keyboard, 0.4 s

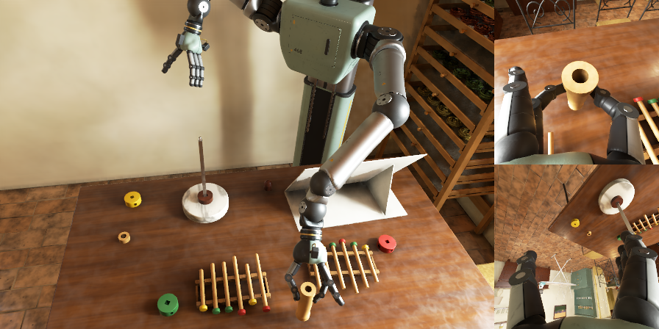R -217 632 1129, -29 87 -40, 81 0 -59, 126, tips 0 -75 145, 23 74 147, 0 74 147, -23 74 147. L 180 912 468, -9 58 -81, -99 4 13, 30, tips 0 27 144, 23 -85 142, 0 -20 146, -23 -85 143. Base. Camera 1036, 1 68 73, 100 -2 0

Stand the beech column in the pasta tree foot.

L> d1 r25 x14 index 0 1 1
